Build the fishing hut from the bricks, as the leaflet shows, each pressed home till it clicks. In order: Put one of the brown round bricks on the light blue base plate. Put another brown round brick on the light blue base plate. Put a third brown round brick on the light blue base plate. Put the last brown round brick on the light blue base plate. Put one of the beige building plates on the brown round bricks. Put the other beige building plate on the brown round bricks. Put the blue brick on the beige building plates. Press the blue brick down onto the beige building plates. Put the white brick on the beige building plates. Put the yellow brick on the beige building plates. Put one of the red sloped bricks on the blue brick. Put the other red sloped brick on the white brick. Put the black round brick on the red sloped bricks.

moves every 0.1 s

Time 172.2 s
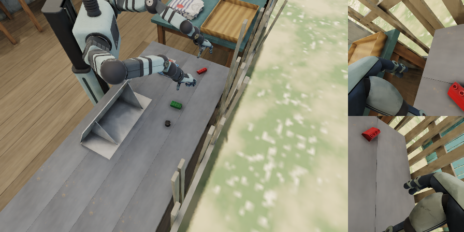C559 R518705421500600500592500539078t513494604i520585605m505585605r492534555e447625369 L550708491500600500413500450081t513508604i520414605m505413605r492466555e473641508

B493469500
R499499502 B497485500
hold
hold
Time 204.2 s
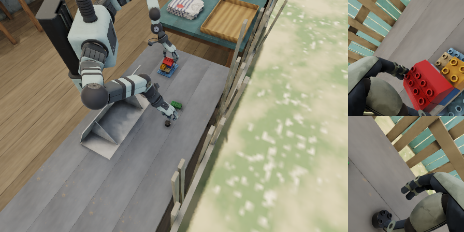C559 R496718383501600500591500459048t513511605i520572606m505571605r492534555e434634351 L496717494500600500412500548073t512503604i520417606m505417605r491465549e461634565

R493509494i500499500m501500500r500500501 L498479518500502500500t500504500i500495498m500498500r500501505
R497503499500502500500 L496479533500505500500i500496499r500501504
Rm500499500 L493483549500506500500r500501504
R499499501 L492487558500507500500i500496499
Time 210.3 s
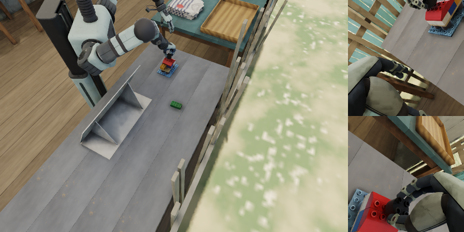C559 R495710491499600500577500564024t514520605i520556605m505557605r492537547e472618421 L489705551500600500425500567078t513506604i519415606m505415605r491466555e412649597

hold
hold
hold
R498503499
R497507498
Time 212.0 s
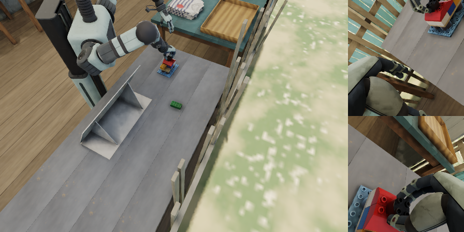C559 R495715491500600501577500564024t513519605i520555605m505556604r492537547e474621422 L489704551500600500425500567078t513506604i519415606m505415605r491466555e412649597

hold
R499504498t501520494i498491497m500492497
R499501498t500507499i499497500m500497500
R499501498t500499500i500501500m500501500
R499501498
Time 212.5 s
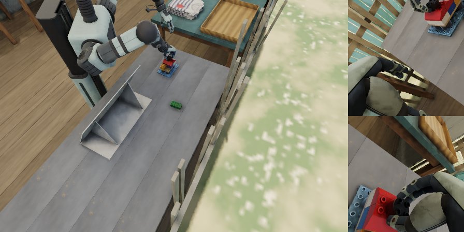C559 R495714491499600500577500564026t513517605i520556605m505556604r492537547e474621422 L489705551500600500425500567078t513506604i519415606m505415605r491466555e412649597

R499500498i500501500m500501500
R499498498t500500499i500501500m500501500
R499496499t500498500i500503500m500503500
R499494499t500494500i500508500m500508500r500499502
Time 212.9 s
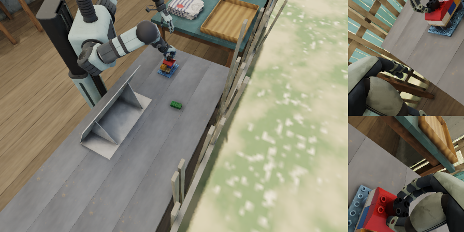C559 R495714491499600500577501564030t513516604i520558605m505558604r492537547e474621421 L489705551500600500425500567078t513506604i519415606m505415605r491466555e412649597

R498488499t499492500i500511500m500511501r500498505
R497482497t499494500m500508501r500498505
R491476491t500498500r500498505
R484471485r500499504
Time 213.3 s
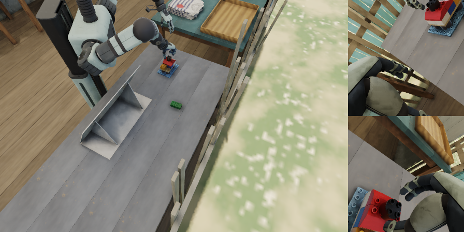C559 R494708489499600500577500564046t513509604i520568605m505568605r492534552e471616419 L489705551500600500425500567078t513506604i519415606m505415605r491466555e412649597

R477469477t500501500e484477476
R474470473e481478472
R474471472r500500501e479479471
R477474476e478482474
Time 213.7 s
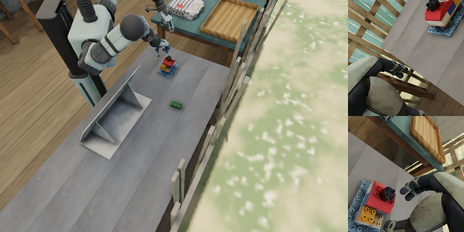C559 R484695479500600500577500564046t513510604i520569605m505568605r492534555e463606407 L489705551500600500425500567078t513506604i519415606m505415605r491466555e412649597

R481479480e481487478
R485485485
R492491490
R497496496
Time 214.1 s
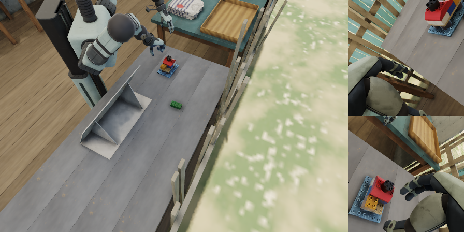C559 R478688473500600500577500564046t513510604i520569605m505568605r492534555e456602400 L489705551500600500425500567078t513506604i519415606m505415605r491466555e412649597

hold
hold
hold
hold
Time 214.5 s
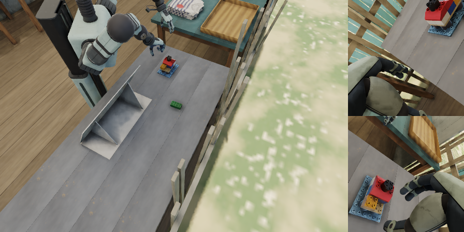C559 R478688473499600500577501564046t513510604i520569605m505568605r492534555e456602400 L489705551500600500425500567078t513506604i519415606m505415605r491466555e412649597

R499500499
hold
hold
hold
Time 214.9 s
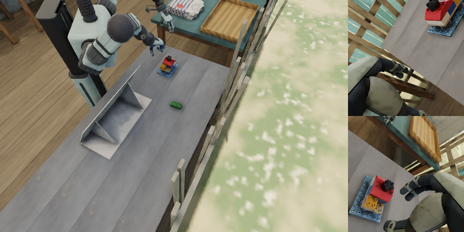C559 R478688473499600500577500564046t513510604i520569605m505568605r492534555e456602400 L489705551500600500425500567078t513506604i519415606m505415605r491466555e412649597

hold
hold
hold
hold
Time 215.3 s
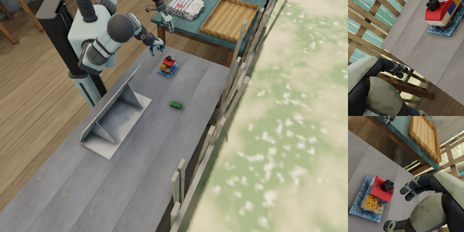C559 R478688473499600500577500564046t513510604i520569605m505568605r492534555e456602400 L489705551500600500425500567078t513506604i519415606m505415605r491466555e412649597

done
